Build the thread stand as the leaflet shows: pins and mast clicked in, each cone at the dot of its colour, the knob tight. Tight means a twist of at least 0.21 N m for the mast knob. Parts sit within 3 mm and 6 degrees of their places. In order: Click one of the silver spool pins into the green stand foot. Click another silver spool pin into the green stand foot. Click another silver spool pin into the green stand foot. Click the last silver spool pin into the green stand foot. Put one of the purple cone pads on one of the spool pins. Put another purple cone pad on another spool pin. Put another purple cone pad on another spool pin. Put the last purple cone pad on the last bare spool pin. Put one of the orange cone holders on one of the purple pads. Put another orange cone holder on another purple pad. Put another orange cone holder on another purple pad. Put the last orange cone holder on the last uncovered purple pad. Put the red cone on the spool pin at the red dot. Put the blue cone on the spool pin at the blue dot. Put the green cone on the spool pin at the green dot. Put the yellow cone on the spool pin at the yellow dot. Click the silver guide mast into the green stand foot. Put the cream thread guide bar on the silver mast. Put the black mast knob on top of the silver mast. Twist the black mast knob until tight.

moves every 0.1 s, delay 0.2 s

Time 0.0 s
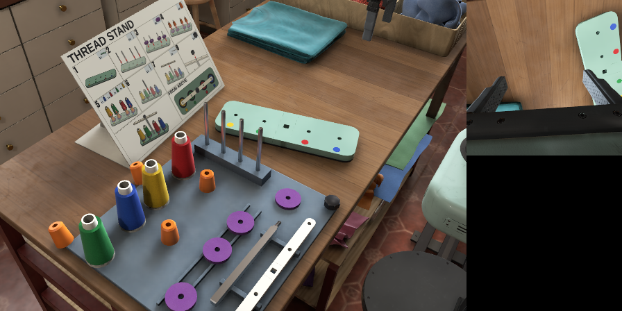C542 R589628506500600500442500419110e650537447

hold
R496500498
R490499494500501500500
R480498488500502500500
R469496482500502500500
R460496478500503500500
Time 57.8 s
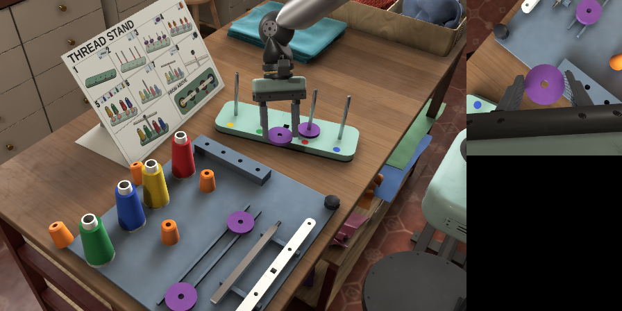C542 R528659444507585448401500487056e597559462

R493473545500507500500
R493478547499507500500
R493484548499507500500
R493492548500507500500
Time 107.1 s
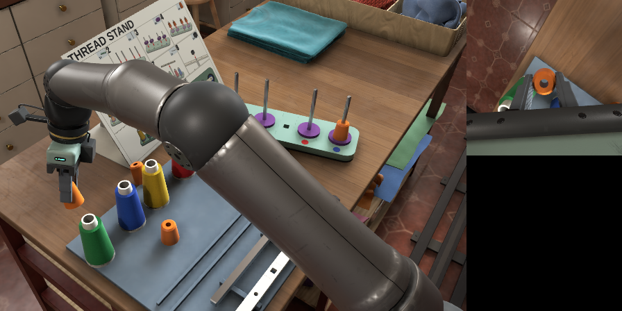C542 R425659397482597481495519598031e496575347

R539483531502511501500
R541490532503511502500
R542494533503512502500
R541494533503512501500
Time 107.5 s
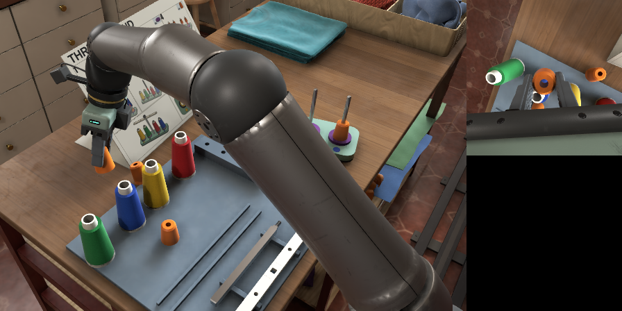C542 R440648410477596487510516598031e505566348

R541495534503512501500
R542496534503512501500
R542495534503511501500
R543495533503511501500
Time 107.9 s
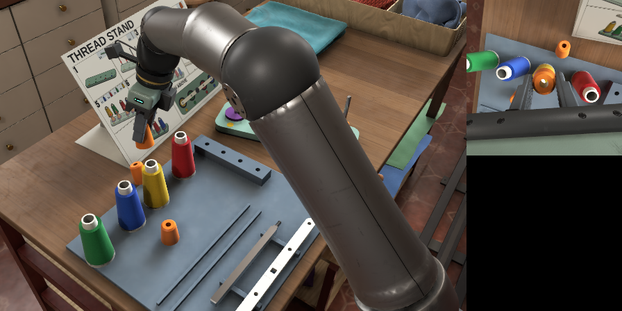C542 R458645425473596496527512595031e512562351

R542495533504512501500
R542495534504512501500
R543495534504512501500
R543495534504512501500
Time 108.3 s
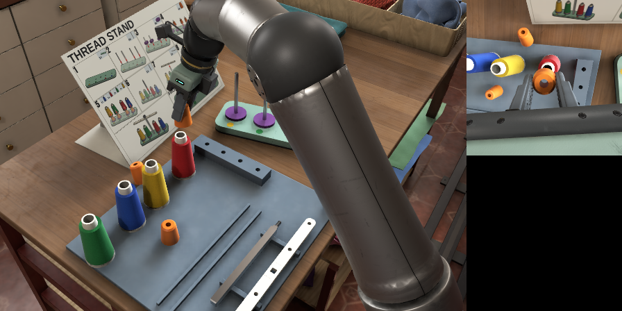C542 R477643440471595505543508590031e519560355

R542495533503512500500
R542497534503512500500
R543498534504511500500
R543498533504511500500
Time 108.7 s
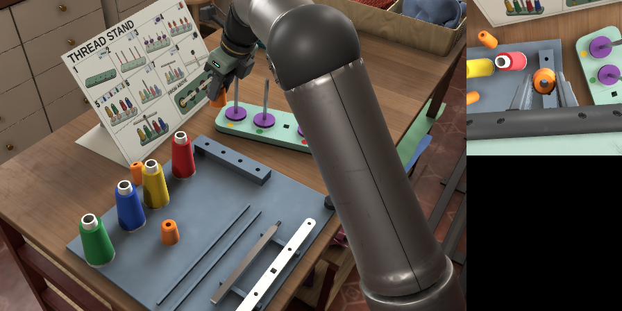C542 R495641456472595516559505581031e524561361

R540500531503511500500
R536501528503510500500
R528500521503508500500
R517500513502505500500
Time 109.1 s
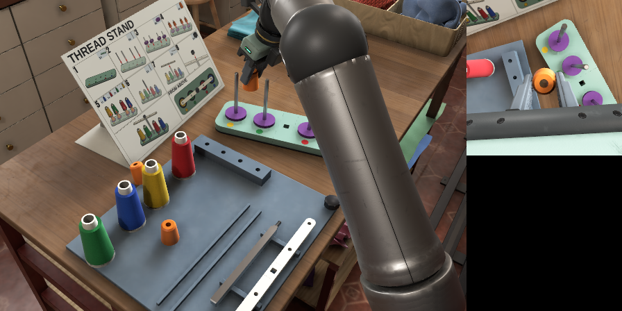C542 R513640471475594524572501570031e528564368

R507500506
hold
hold
hold
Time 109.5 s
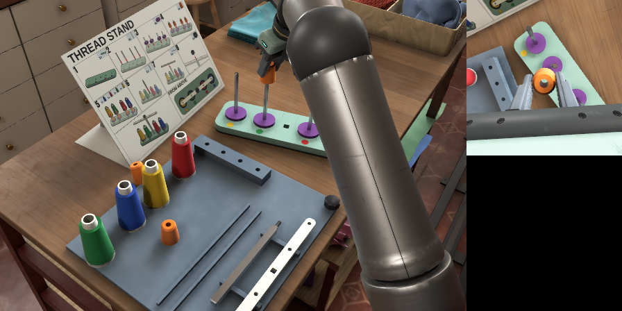C542 R522640477477593529577499563031e530567372

R500501504
R501501510
R501502515
R501503517
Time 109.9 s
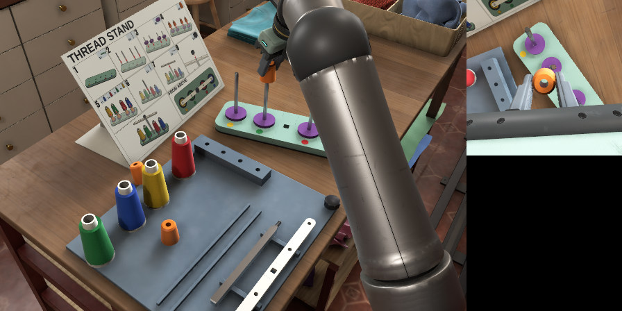C542 R522641479477593529577499563031e530567373

R501506512
R500507506
R500507501
R500509500
